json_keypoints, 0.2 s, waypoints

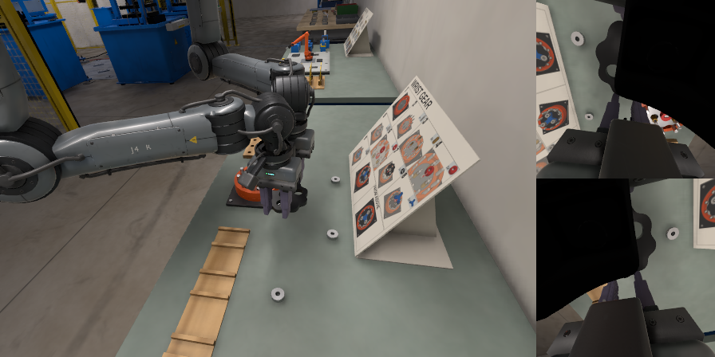R 291 -54 107, -1 -2 -100, 100 0 -1, 30. L 291 71 106, -1 2 -100, -100 0 1, 24. Base. Camera 446 -455 506, -31 74 -59, 94 34 -7
{"right": {"points": [291.6, -51.7, 227.4, 265.4, -54.1, 107.7, 315.9, -54.0, 107.3]}, "left": {"points": [291.5, 68.5, 226.2, 268.9, 71.3, 106.4, 312.5, 71.5, 106.1]}, "base": [0.0, 0.0, 0.000]}

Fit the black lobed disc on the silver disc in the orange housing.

{"right": {"points": [291.4, -48.1, 230.5, 265.8, -48.0, 110.7, 315.8, -48.0, 110.4]}, "left": {"points": [291.2, 65.2, 227.9, 269.0, 65.6, 108.0, 312.5, 65.7, 107.8]}, "base": [-0.1, 0.1, 0.000]}
